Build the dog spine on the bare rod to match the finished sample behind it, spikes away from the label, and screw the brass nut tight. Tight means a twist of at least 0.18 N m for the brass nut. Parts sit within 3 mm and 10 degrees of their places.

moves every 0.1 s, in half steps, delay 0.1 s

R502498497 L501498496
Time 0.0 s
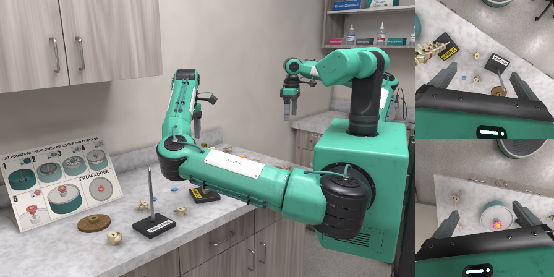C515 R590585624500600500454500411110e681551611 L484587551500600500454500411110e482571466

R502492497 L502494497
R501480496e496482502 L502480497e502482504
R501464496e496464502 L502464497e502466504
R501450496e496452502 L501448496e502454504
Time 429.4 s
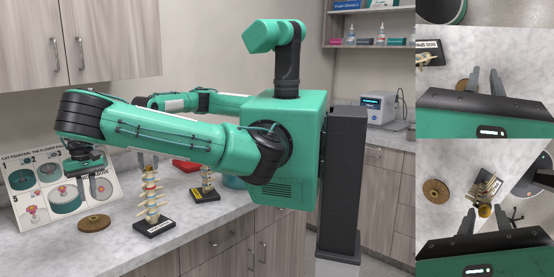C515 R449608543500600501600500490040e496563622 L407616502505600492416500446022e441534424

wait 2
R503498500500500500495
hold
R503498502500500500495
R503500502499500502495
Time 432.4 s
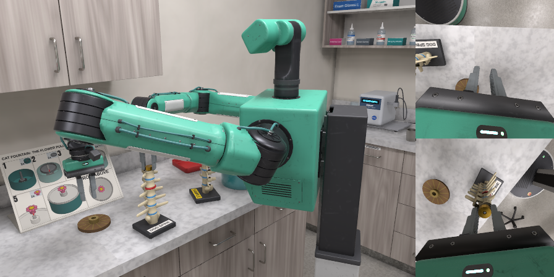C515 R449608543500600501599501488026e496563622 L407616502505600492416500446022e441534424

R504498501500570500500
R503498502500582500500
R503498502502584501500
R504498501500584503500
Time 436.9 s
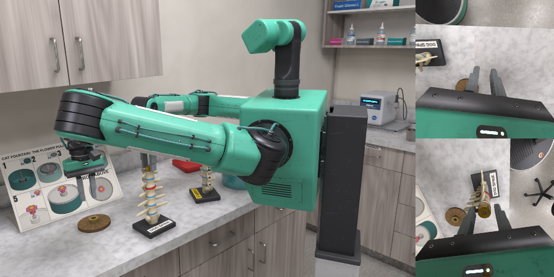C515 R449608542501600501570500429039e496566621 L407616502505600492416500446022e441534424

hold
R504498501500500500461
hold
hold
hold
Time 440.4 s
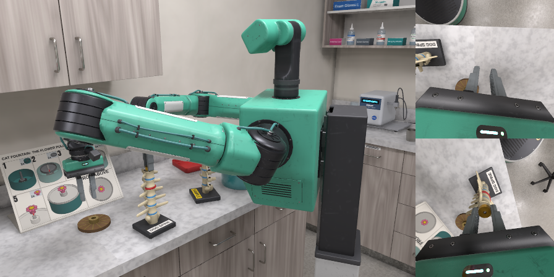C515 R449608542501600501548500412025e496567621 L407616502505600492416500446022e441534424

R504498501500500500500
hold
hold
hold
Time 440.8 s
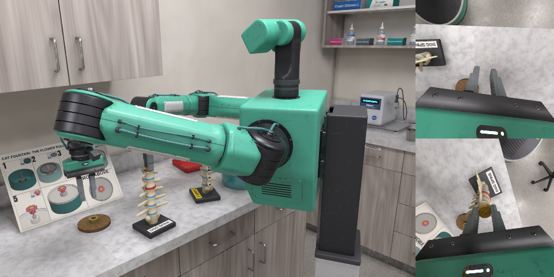C515 R449608542501600501548500412025e496567621 L407616502505600492416500446022e441534424

hold
R504498501500498500514
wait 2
R502498501
hold
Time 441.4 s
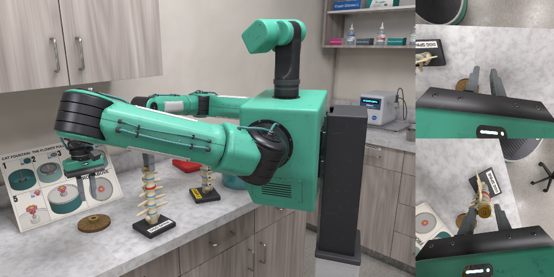C515 R449608542501600501548500413039e496567621 L407616502504600492416500446022e441534424

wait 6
R503498502500500500462
hold
hold
hold
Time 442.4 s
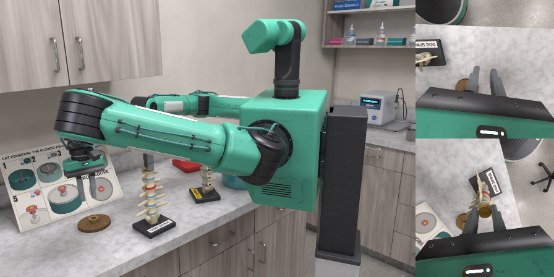C515 R449608542501600501549500413025e496567621 L407616502505600493416500446022e441534424

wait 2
R503498500500504500500
R503498500499506502500
R503498500499506502500
R504498501500506500500
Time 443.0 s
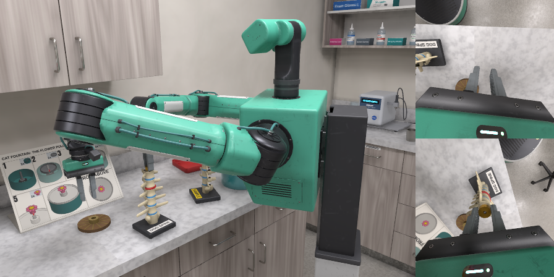C515 R449608542501600500547500412025e496567621 L407616502505600492416500446022e441534424

R504498501500506500500
hold
R504498501500500500500
R504498501500498500500
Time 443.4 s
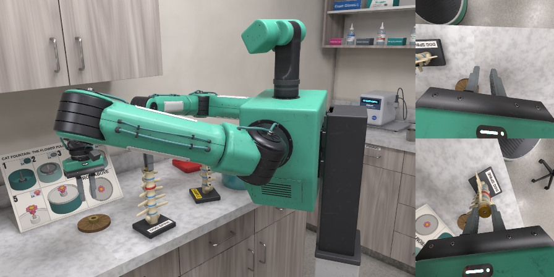C515 R449608542501600501545500411025e496567622 L407616502505600492416500446022e441534424

hold
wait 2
R504498501500500500518
hold
hold
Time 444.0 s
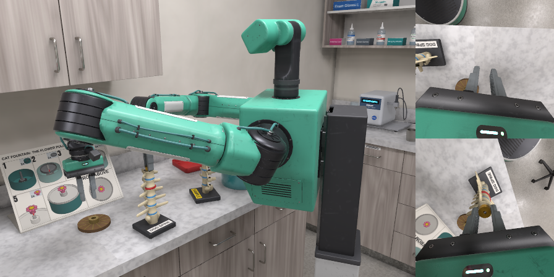C515 R449608542501600501545500411039e496567621 L407616502505600492416500446022e441534424

R502498501
hold
hold
hold
R504488501
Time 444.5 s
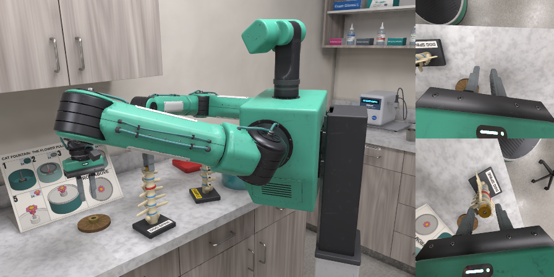C515 R449608542501600501545500411043e496567621 L407616502505600492416500446022e441534424

R503474502
R504460501
R507452500e500458497
R521456498e506446505
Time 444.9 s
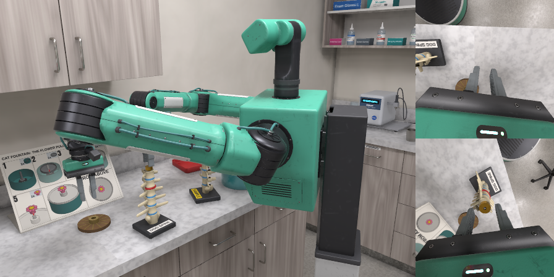C515 R449601542501600501545500411043e495562621 L407616502505600492416500446022e441534424

R536462499
R548472496
R554478495
R557486498
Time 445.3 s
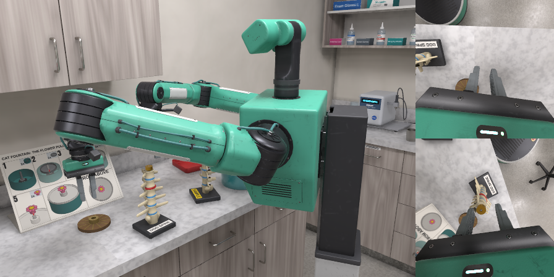C515 R457595541501600501545500411043e498556624 L407616502505600492416500446022e441534424

R558490499e514492518
R558492499
R558494499
R557494501
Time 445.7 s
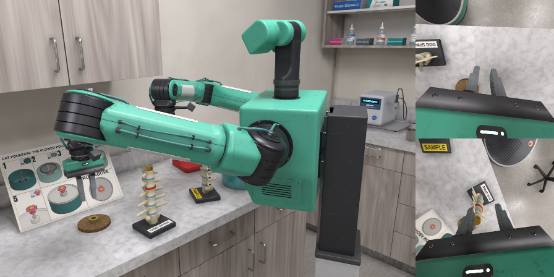C515 R469594541501600501545500411043e500554627 L407616502505600492416500446022e441534424

R557496501
R559496502
R560496500
R556498499
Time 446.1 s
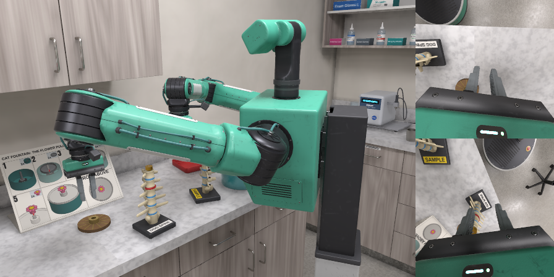C515 R481593541501600501545500411043e503554630 L407616502505600492416500446022e441534424

R550498500
R539498502
R526498502
R514498501
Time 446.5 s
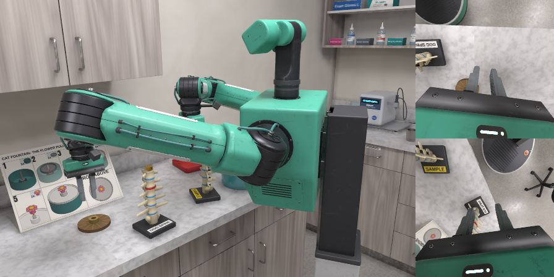C515 R489593541501600501545500411043e504553631 L407616502504600492416500446022e441534424

hold
hold
hold
hold
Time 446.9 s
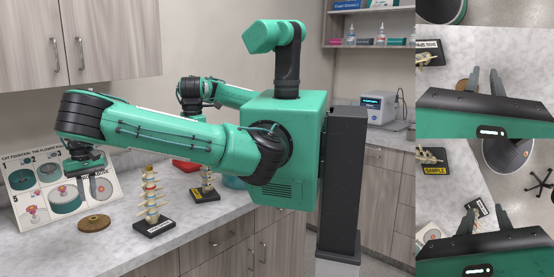C515 R489593541501600501545500411043e504553631 L407616502505600492416500446022e441534424

hold
hold
hold
hold
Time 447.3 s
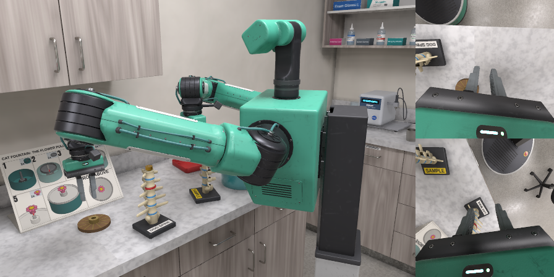C515 R489593541501600501545500411043e504553631 L407616502504600492416500446022e441534424

done
